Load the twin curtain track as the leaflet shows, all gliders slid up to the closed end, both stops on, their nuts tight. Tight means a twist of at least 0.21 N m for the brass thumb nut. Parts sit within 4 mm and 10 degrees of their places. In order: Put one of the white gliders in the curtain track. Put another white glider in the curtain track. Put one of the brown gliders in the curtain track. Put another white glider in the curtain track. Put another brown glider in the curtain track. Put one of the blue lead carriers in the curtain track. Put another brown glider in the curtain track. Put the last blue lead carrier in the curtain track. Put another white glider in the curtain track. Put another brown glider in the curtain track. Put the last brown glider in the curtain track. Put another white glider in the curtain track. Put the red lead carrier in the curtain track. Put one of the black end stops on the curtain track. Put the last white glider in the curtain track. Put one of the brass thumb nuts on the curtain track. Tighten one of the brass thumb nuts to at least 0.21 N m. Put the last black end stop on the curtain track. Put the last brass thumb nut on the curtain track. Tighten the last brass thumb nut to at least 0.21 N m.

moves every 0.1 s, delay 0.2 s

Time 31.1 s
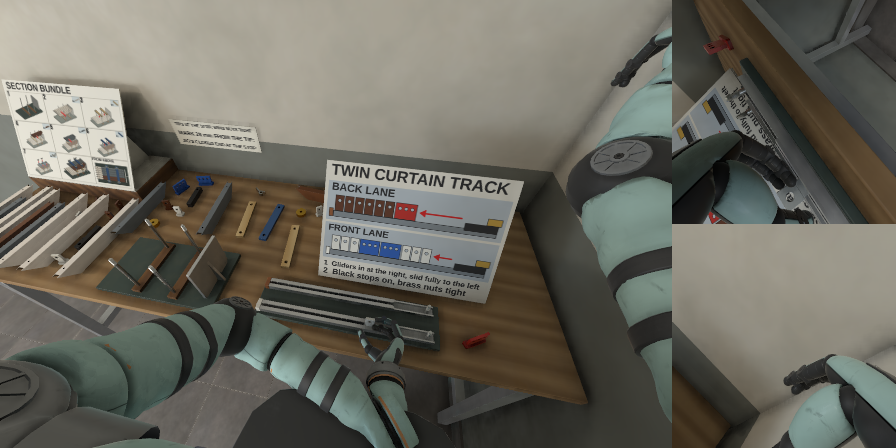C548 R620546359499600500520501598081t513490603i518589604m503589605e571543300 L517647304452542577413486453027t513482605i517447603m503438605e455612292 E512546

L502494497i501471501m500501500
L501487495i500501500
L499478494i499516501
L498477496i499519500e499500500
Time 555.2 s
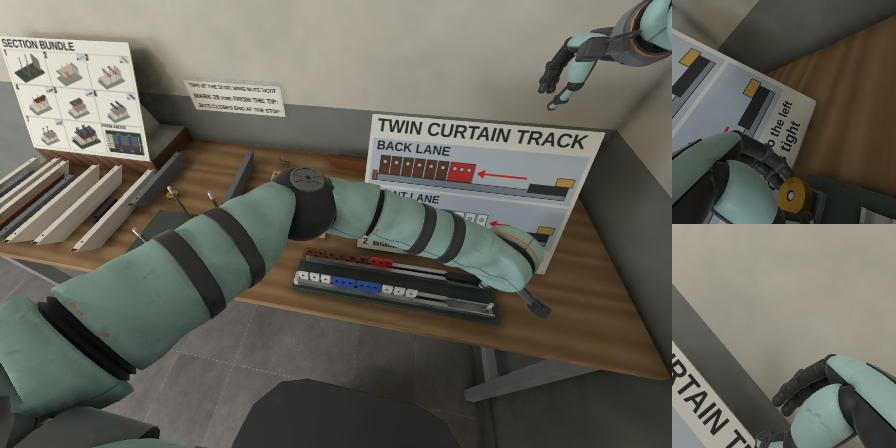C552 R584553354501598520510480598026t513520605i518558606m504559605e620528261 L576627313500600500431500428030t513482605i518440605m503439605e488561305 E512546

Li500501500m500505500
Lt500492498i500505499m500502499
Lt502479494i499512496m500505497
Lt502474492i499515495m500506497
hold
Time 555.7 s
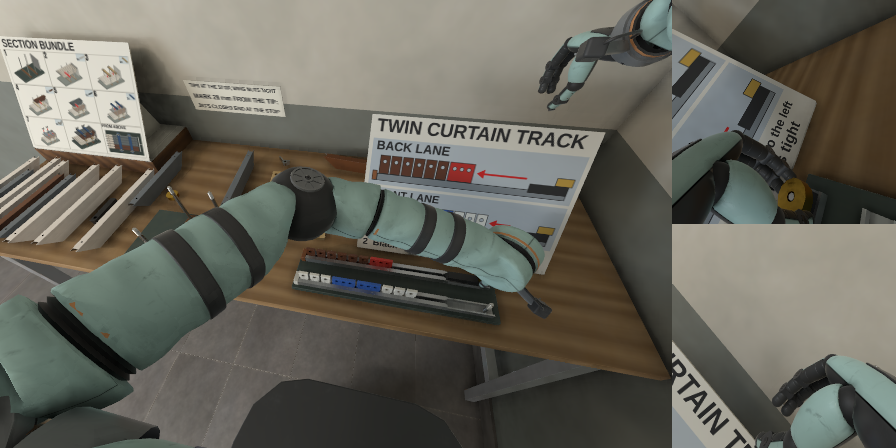C552 R584553354501598520510480598026t513520605i518558606m504559605e620528261 L576627313500600500431500428025t513481604i518443605m503443605e488561305 E512546

Li499515495m501507497
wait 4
Lt501474491i500517494m500508497
Lt502471489i500519493m500509497
Lt502468487i499521492m500510496
hold
L499498500500501499500
L498498500500502499500t502469487
L498498500500504500500
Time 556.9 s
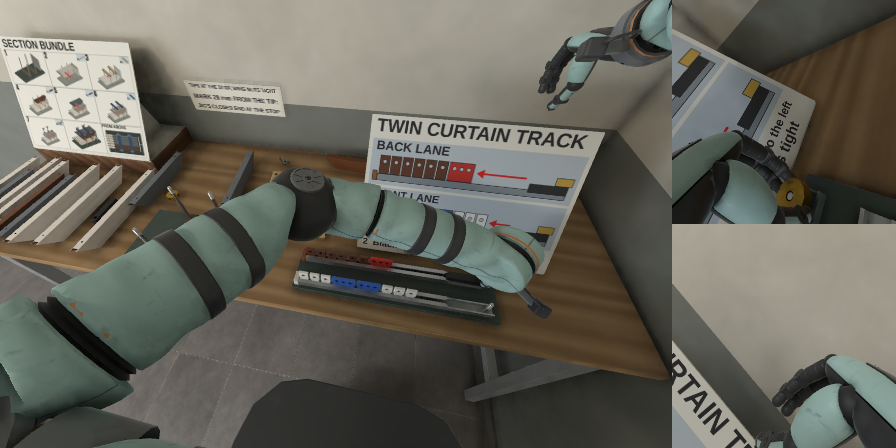C552 R584553355501598520510480598026t513520605i518558606m504559605e619528261 L576627313500600499430500428023t514479604i516444605m502444605e487561305 E512546

L498498500500505500500
L498498500500504500500
L498498500500504500500
L498498500500505500500t499469487
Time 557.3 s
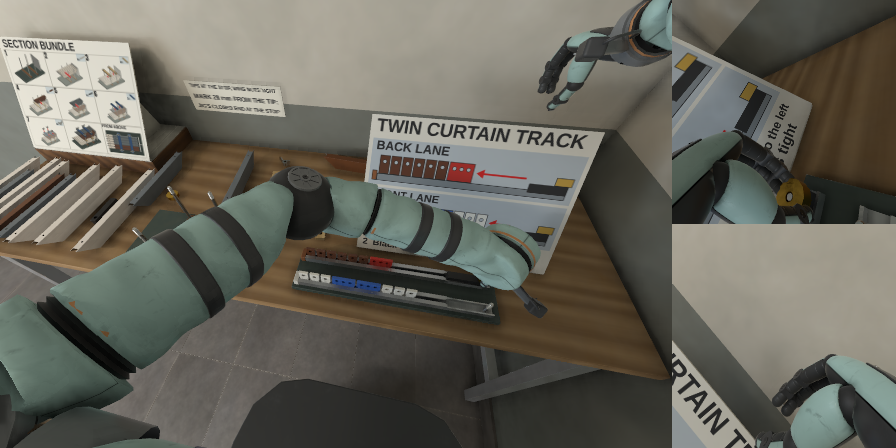C552 R584553355501598520510480598026t513520605i518558606m504559605e619528261 L576627313501600499427500432022t515479604i515444605m502444605e487561306 E512546

L498498500500505500500
L498498500500505500500e499497501
L498498500500505500500
L498498499500505500500t497470487m502509497
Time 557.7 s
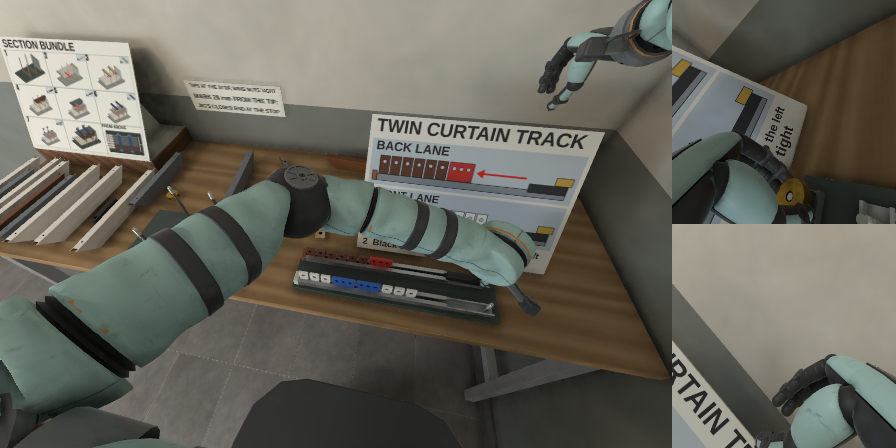C552 R584553355501598520510480598026t513520605i518558606m504559605e619528261 L576627313500600499423500436022t516479604i515443605m502445604e486561307 E512546

L498498499500505499500
L499498499500505499500t495470488i502522492
L499498499500505500500
L499498499500505500500t493470488
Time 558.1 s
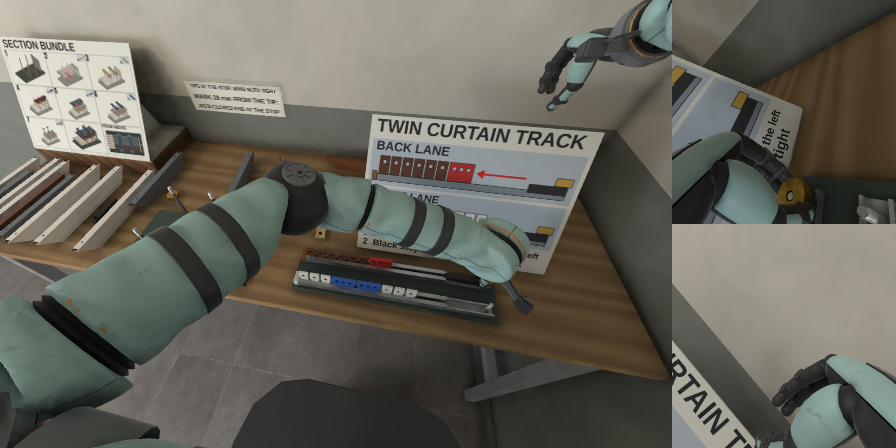C552 R584553355501598520510480598026t513520605i518558606m504559605e619528261 L576627313501600499419500442022t517479604i515443605m503445605e485560307 E512546

L499498499500504500500
L499498499500503500500
L499498499500500500500t492469487i499520492
hold
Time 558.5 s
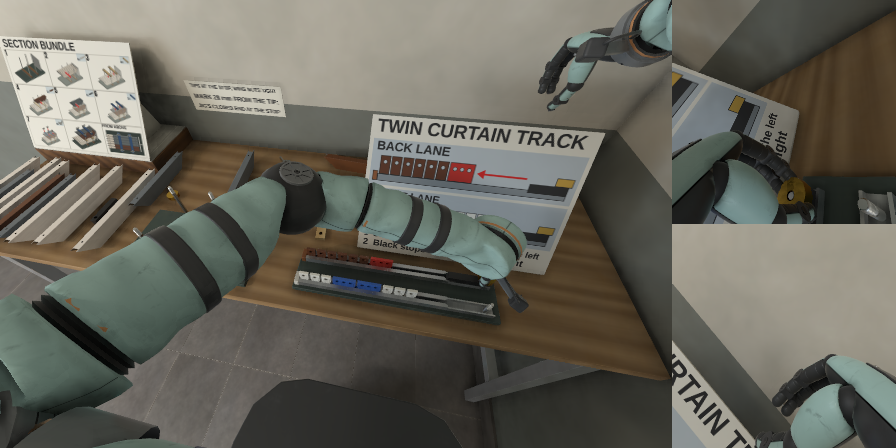C552 R585553355501598520510480598026t513520605i518558606m504559605e620528261 L576627313501600499416500446022t517479604i518444605m503445605e484561308 E512546

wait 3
Lt497476492i498515495m501507497
Lt497492498i499505499m500502499
Lt500501500i500499500m500499500
Li501499500
Lt499501500i501498500m500498500
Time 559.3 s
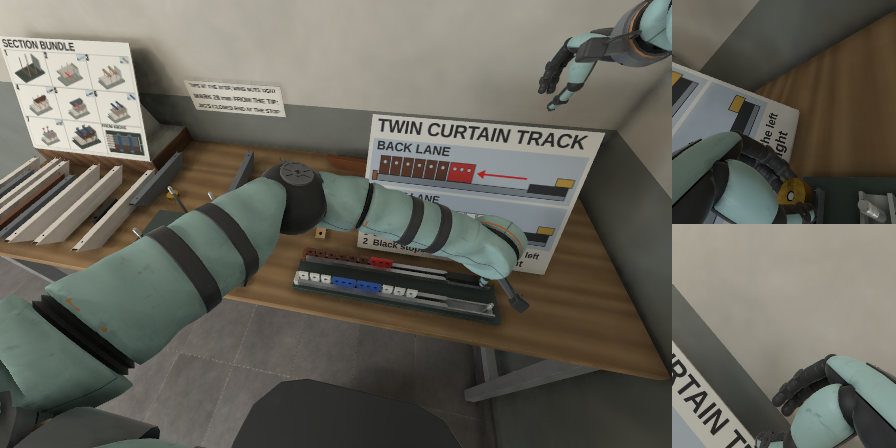C552 R585553355501598520510480598026t513520605i518558606m504559605e620528261 L576627313500600499416500446024t517481605i518443605m503444605e484561307 E512546

Lt499501500m500498500
Lt498505500i500495500m500494500
Lt497510500i499491500m500489500
Lt496508500m500491500
Lt497504500
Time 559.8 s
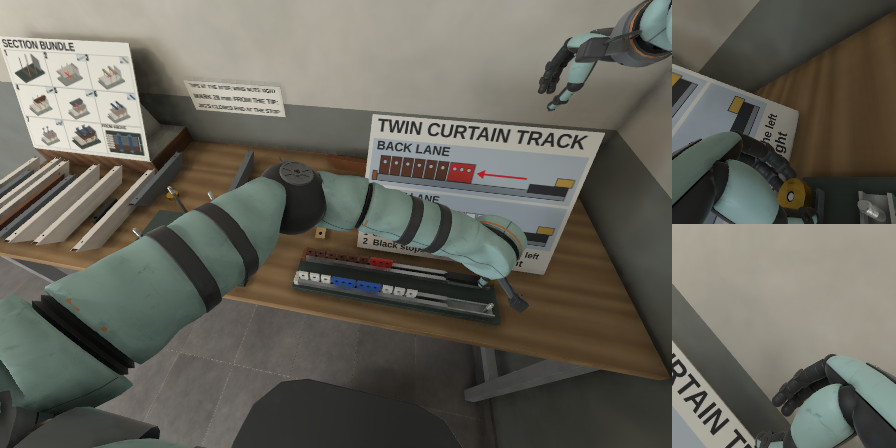C552 R585553354501598520510480598026t513520605i518558606m504559605e620528261 L576627313500600499416500446032t517484605i519439606m503439605e484560308 E512546

Lt498500500
hold
hold
L498494499
L498489499
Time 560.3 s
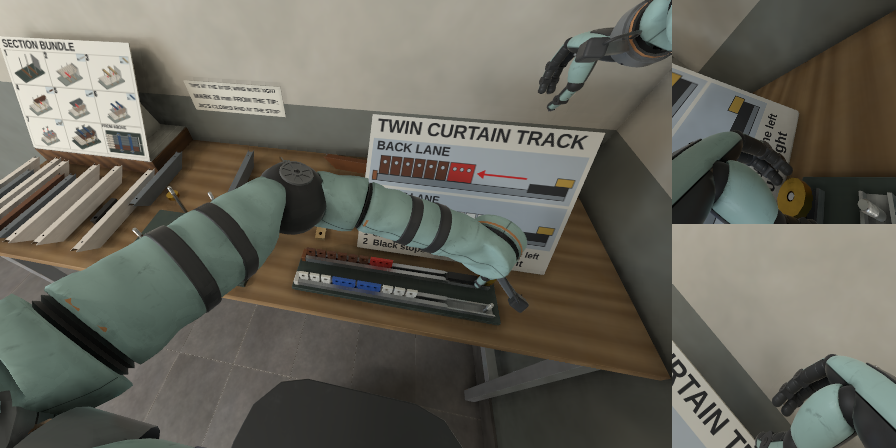C552 R584553354501598520510480598026t513520605i518558606m504559605e620528261 L576627313500600499416500446045t513489605i518433605m503432605e484560308 E512546

L498484500
L497480500
L489473501499503499500
L479468503499506499500
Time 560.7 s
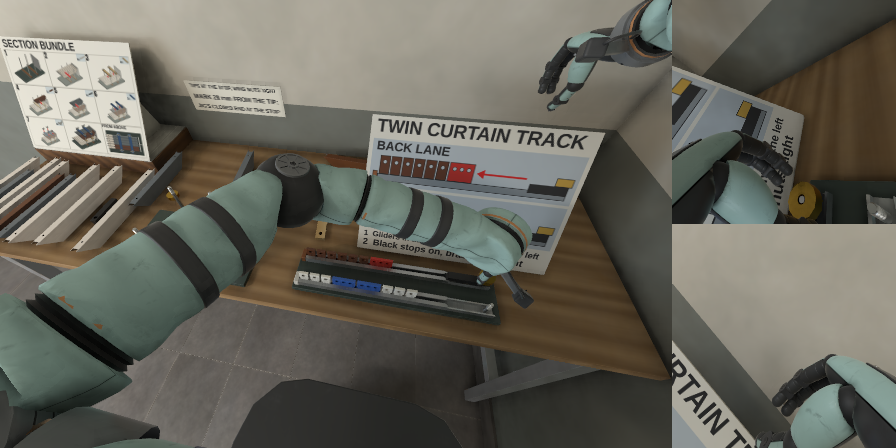C552 R584553354501598520510480598026t513520605i518558606m504559605e620528261 L576622313501600499416500446045t513489605i518433605m503432605e484558308 E512546

L471465504498508499500
L466462506497509499500t500497500i500503500m501503500
L463465509497510499500t500491500i500509500m501508500
L462470511497511499500t500498500i500503500m500503500
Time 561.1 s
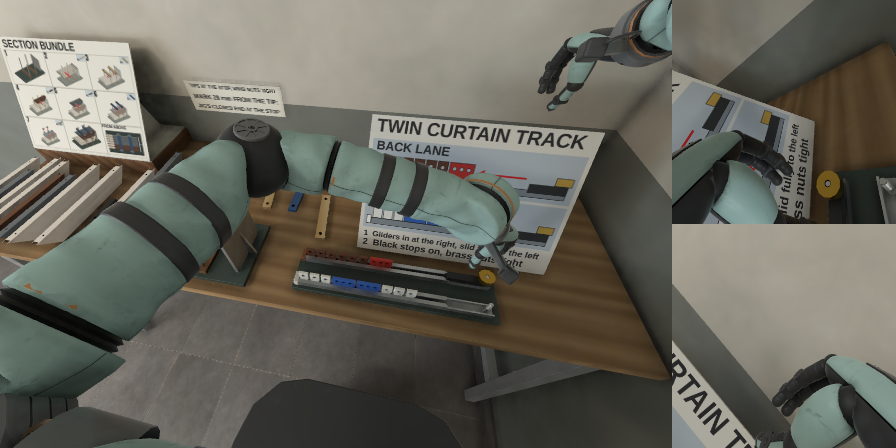C552 R584553354501598520510480598026t513520605i518558606m504559605e620528261 L564606315503600497410501456044t513489605i518433605m503432605e469548316 E512546

L458477513496512499500t500490498i499506499m500503499
L453483515496512498500t500498500i500503500m500502500
L451486516497513498500t500496500i500505500m500504500
L451487517497513499500t500497500
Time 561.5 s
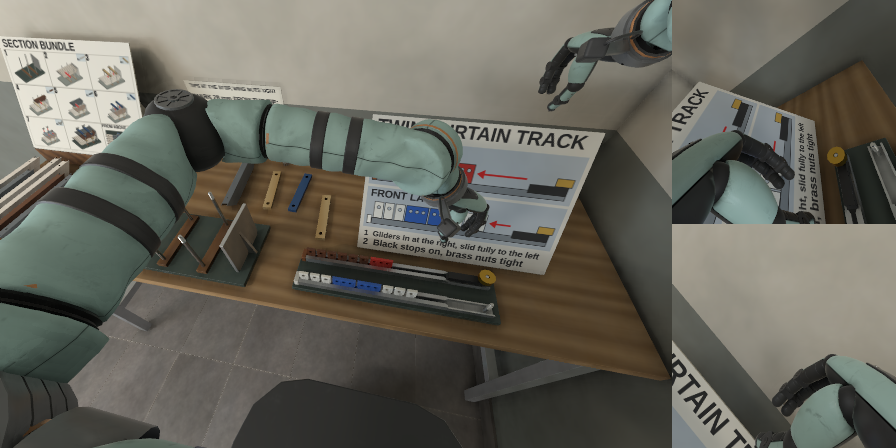C552 R585553354501598520510480598026t513520605i518558606m504559605e620528261 L547596321504600492404502472029t513481604i518440605m504438605e448545321 E512546

L452487517497513499500m500504500
L452488516497513499500t500490497i499507498m500503499
L452488515497513498500t499500500i500501500m500501500
L453488516497513498500t500496499i500504499m500501500
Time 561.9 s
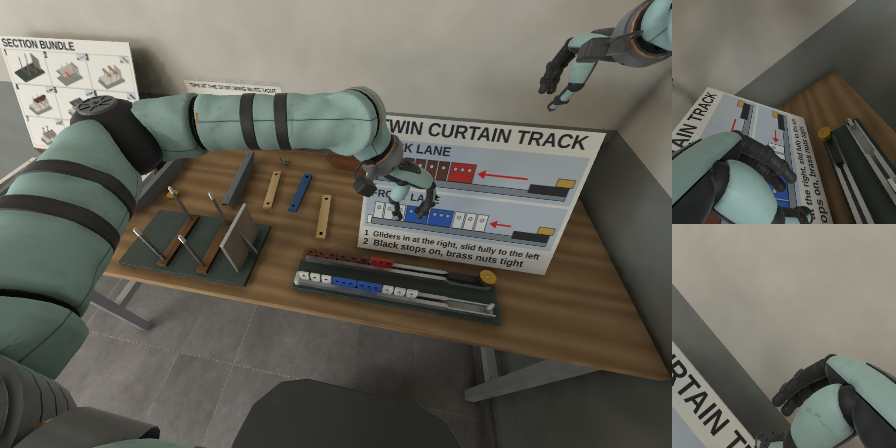C552 R585553354501598520510480598026t513520605i518558606m504559605e620528260 L526591328505599488400504491021t513477604i518444605m504442605e429547320 E512546

L453488516497513499500t501489497i500507498m500504499
L454488515497513499500t500501500i500499500m500500501
L462490512497511499500t500506502i500495502m500500501
L473492509498508499500i500493502
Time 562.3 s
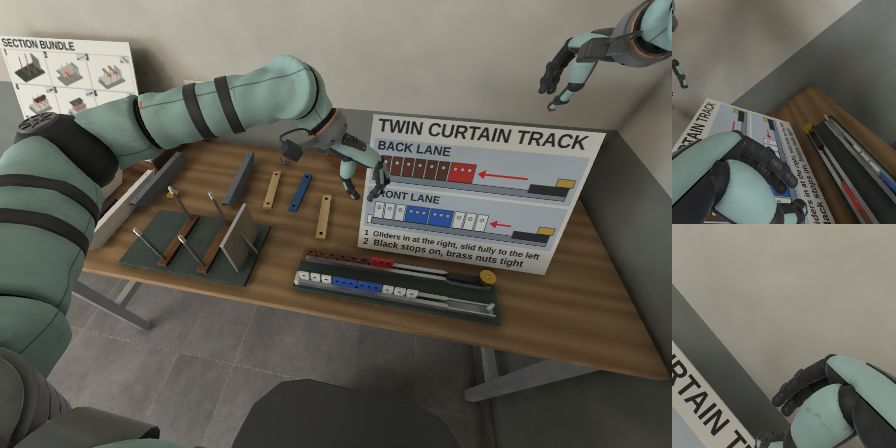C552 R585553354501598520510480598026t513520605i518558606m504559605e620528260 L506586335505598483401507510009t513469602i518450603m503445604e416549316 E512546

L486495504
L495498501
hold
L500499499
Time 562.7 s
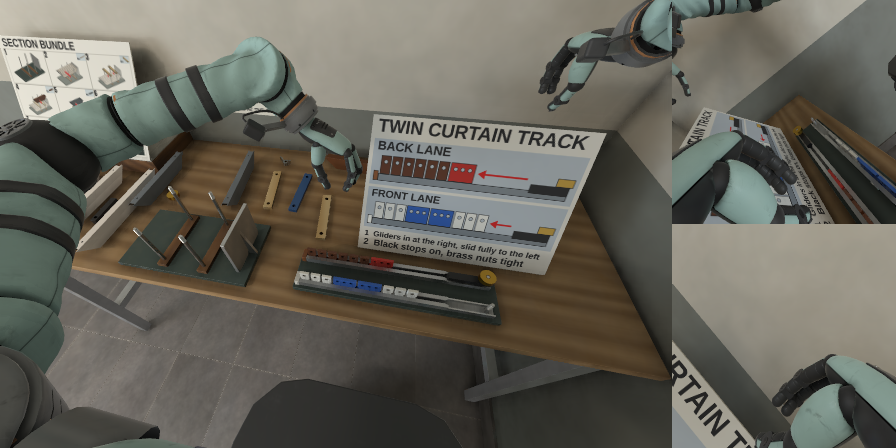C552 R585553354501598520510480598026t513520605i518558606m504559605e620528260 L499584337505598481402508517022t513478605i518443606m503443605e413549314 E512546

hold
hold
hold
L500499499
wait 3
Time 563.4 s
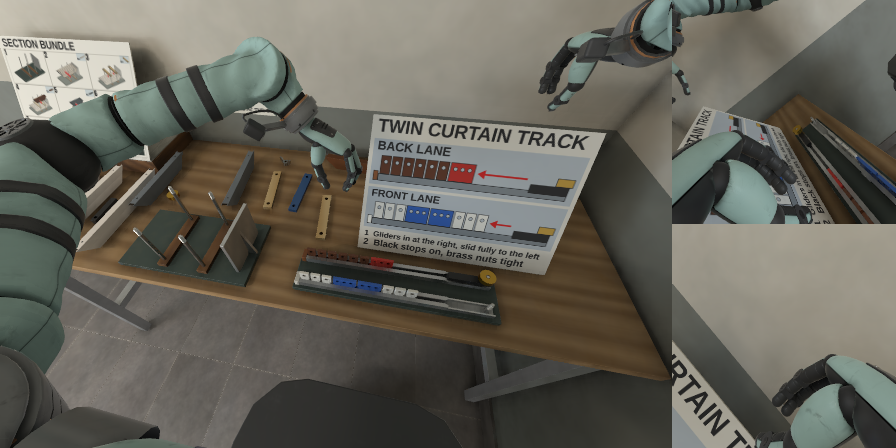C552 R585553354501598520510480598026t513520605i518558606m504559605e620528260 L499584338504598481402508517022t513478605i518443606m503443605e413549315 E512546

B500504500
B500510500
B500516500
B500523500
B500530500
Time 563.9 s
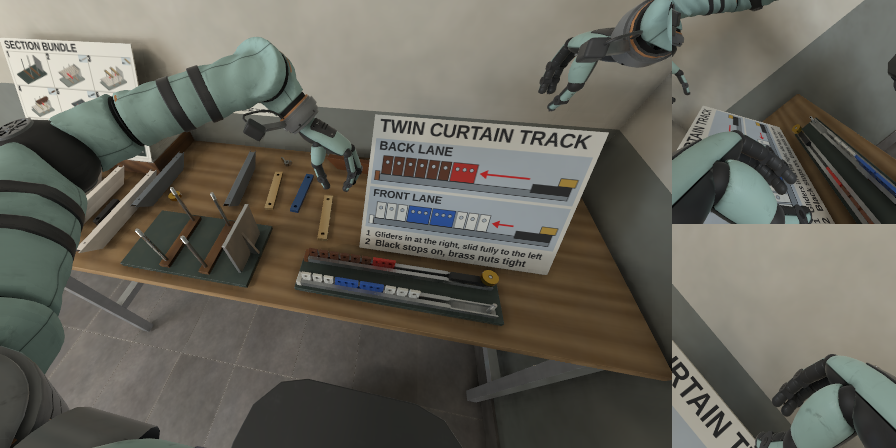C552 R584553354501598520510480598026t513520605i518558606m504559605e619528261 L499584338504598481402507517022t513478605i518443606m503443605e411549315 E512546

L497499499 B500536500
B500542500
B500547500
B500552500
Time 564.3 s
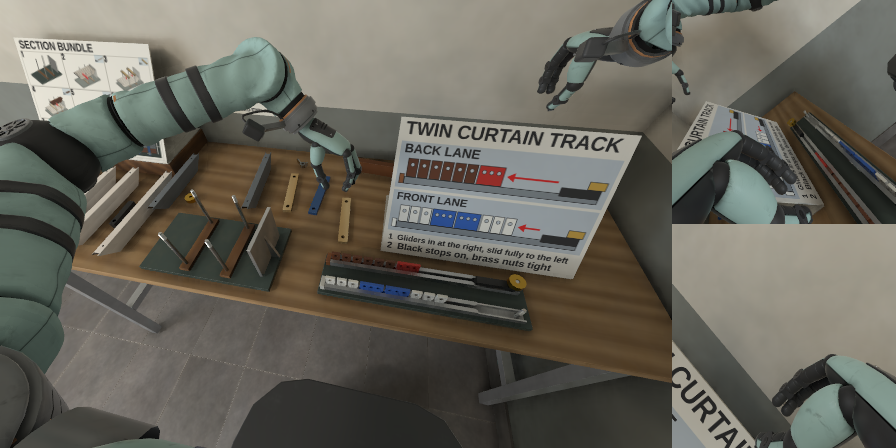C552 R584553354501598520510480598026t513520605i518558606m504559605e622528260 L499584338504598481402508517022t513478605i518443606m503443605e414549314 E512546

B500557500
B500561500
B500564500
B500567500
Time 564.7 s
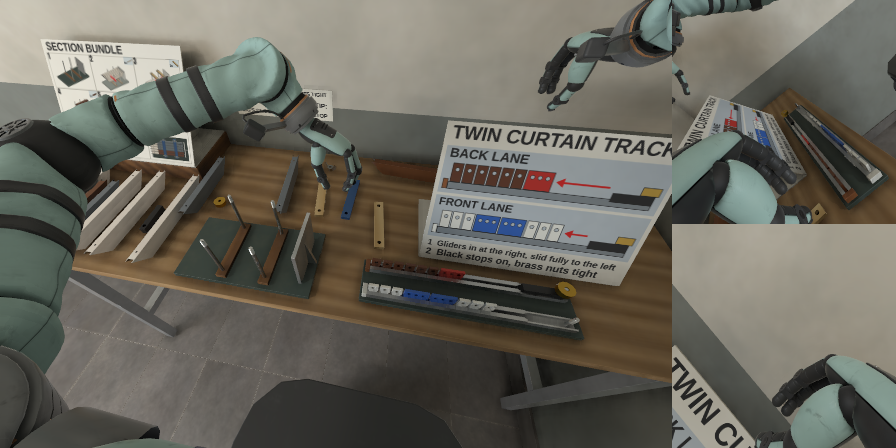C552 R584553354501598520510480598026t513520605i518558606m504559605e623528260 L499584338504598481402508517022t513478605i518443606m503443605e415549314 E512546

B500570500
B500571500
B500571500
B500571500
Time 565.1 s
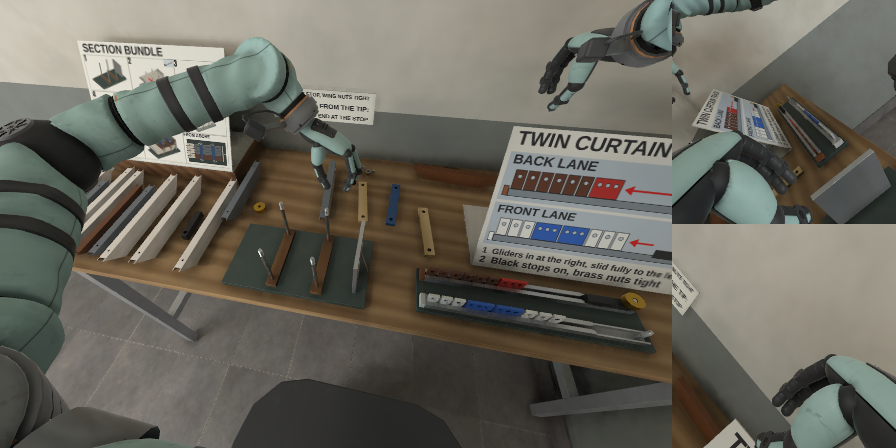C552 R585553354501598520510480598026t513520605i518558606m504559605e624528260 L499584338504598481402508517022t513478605i518443606m503443605e416549314 E512546

B500571500
B500570500
B500568500
B500566500
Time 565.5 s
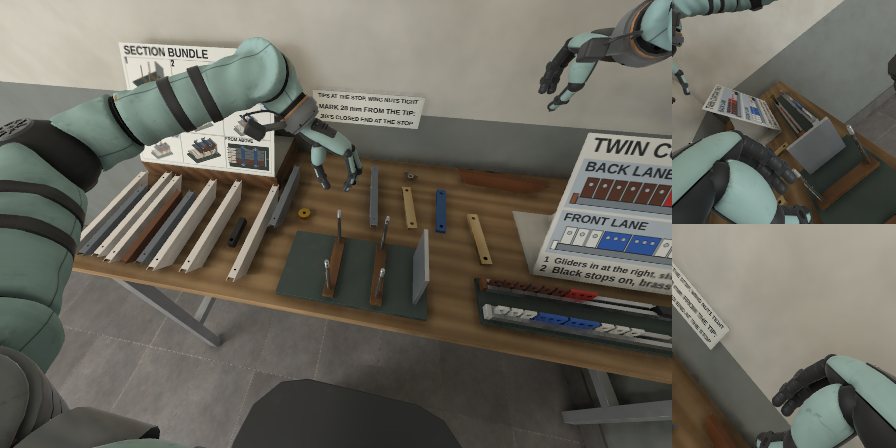C552 R585553354501598520510480598026t513520605i518558606m504559605e624528260 L499584338505598481402508517022t513478605i518443606m503443605e417549314 E512546

B501563500
B501559500
B500554501
B500550501
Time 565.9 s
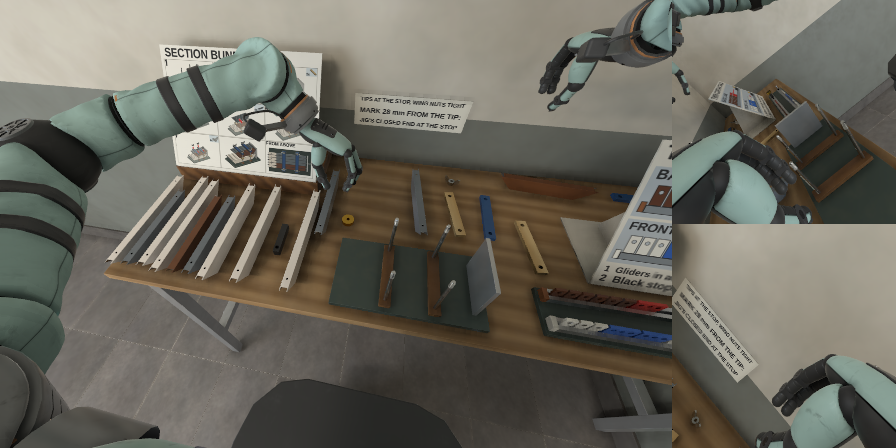C552 R585553354502598520510480598026t513520605i518558606m504559605e624528260 L499584338505598481402508517022t513478605i518443606m503443605e417549314 E512546

B500545500
B500539500
B500533500
B500526500
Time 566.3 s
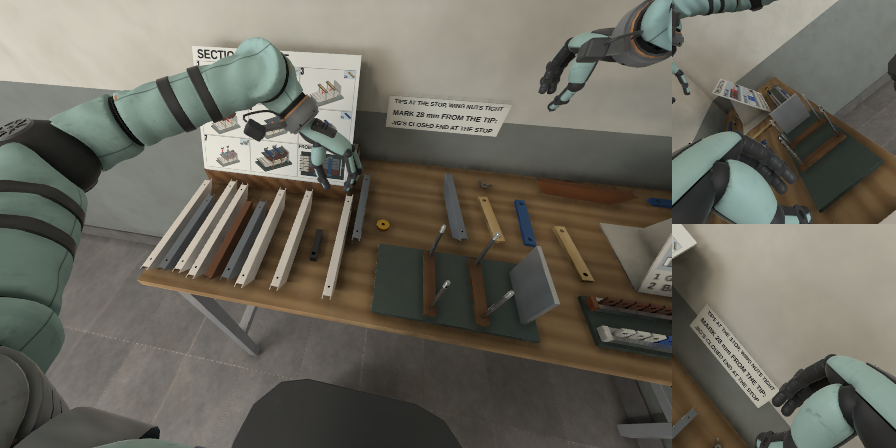C552 R585553354502598520510480598026t513520605i518558606m504559605e623528260 L499584337505598481402508517022t513478605i518443606m503443605e416549314 E512546

B500519500
B500513500
B500507500
hold
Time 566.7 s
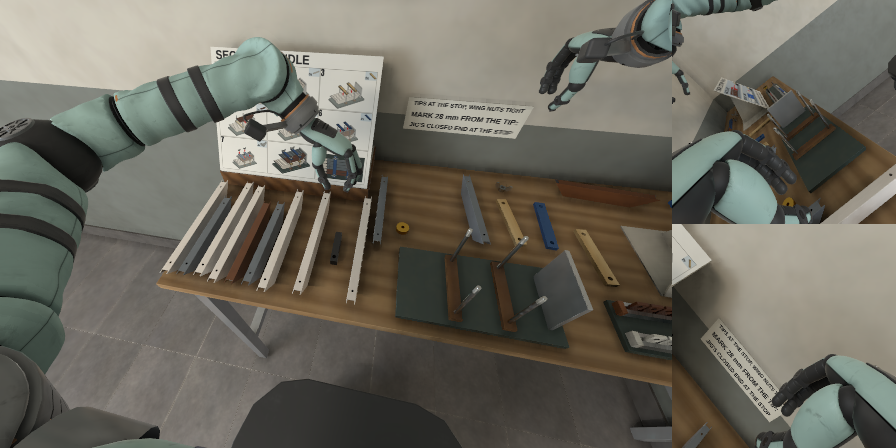C552 R585553354502598520510480598026t513520605i518558606m504559605e622528260 L500584337505598481402508517022t513478605i518443606m503443605e415549314 E512546

hold
hold
hold
hold
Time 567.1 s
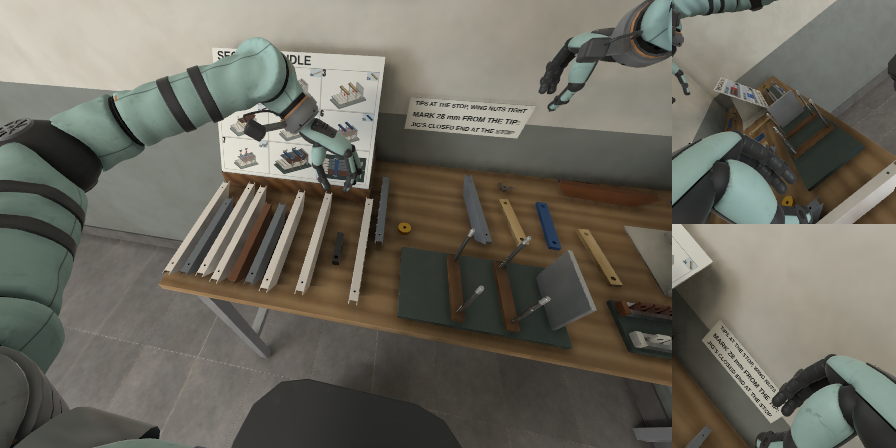C552 R585553354501598520510480598026t513520605i518558606m504559605e620528260 L499584338504598481402508517022t513478605i518443606m503443605e413549315 E512546

R491505499499500500500i500501500 L499504499
R484513498498499500500t500494500i500506500m499506500 L499511498
R477522498496498500500t500488500i500512500m499512500 L499518498
R470528498495498500500t500484500i500516500m500516500 L499523498
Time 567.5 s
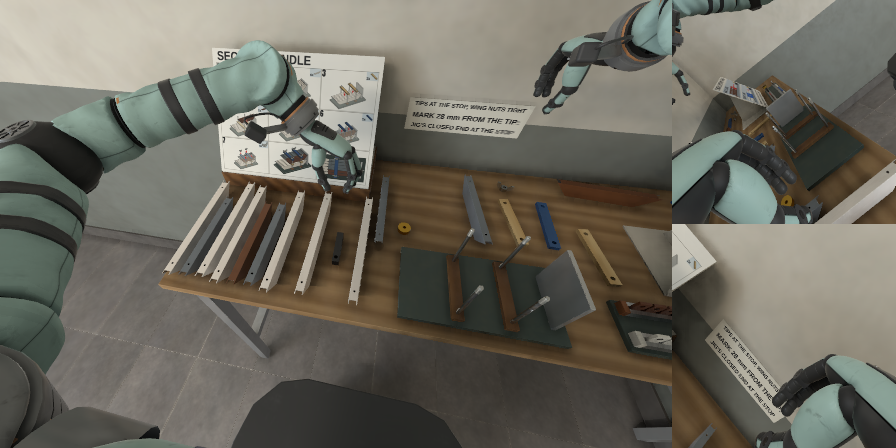C552 R582555354501598519510481598026t513520605i518559606m504559605e620529261 L499586338504598481402508517022t513478605i518443606m503443605e413550315 E512546

R467531498495498500500t500482500i500517500m500517500 L499525499
R467532498495498501500t500483499i500517499m500518500 L500526498
R467532498495498501500t500485498i500512499m500515500 L500526498500500501500
R467532497495498501500i500508499 L499525498
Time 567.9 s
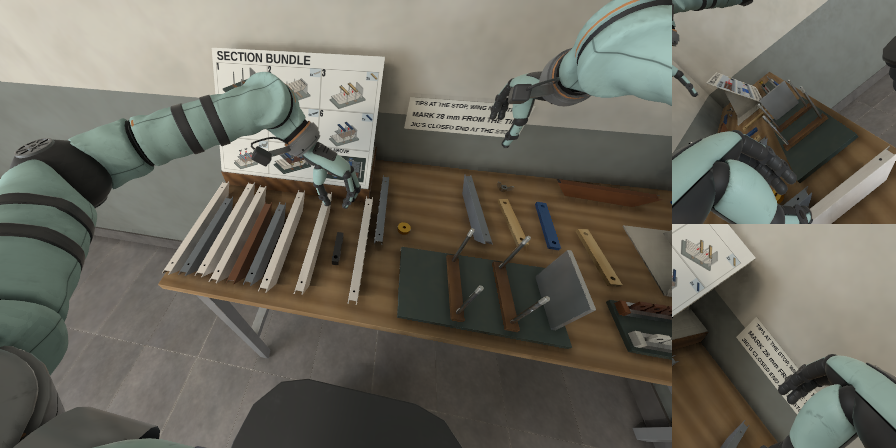C552 R568570354500599510506490599068t513499605i518581606m503580606e615533269 L499598337504598481402508517022t513478605i518443606m503443605e413557314 E512546

R468532497495498501500i500504499 L499523497
R469532498495498500500 L499522497
R471531498496498500500 L499519498
R475531497497499501500t500499500 L499517498
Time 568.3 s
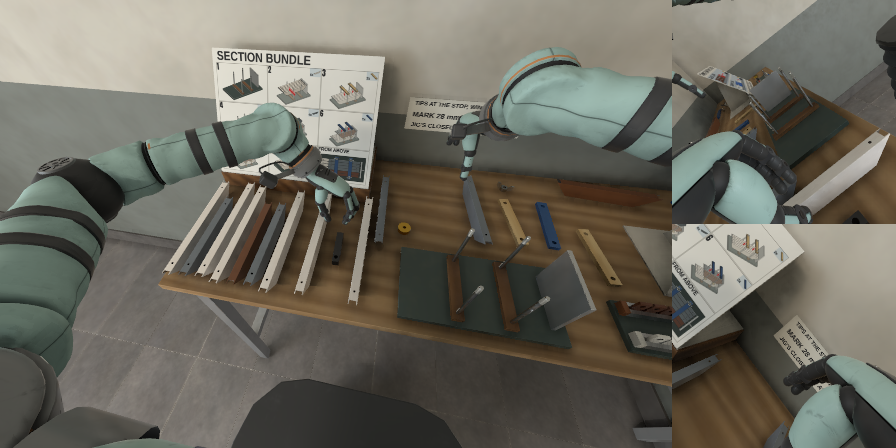C552 R554585353500600503503497600081t513490603i518588605m503590606e608539278 L499609337504598481402507517022t513478605i518443606m503443605e413564313 E512546

R481531497498499501500 L500515498
R486532497 L501513499
R489533497 L501513499
R490531497 L500513498
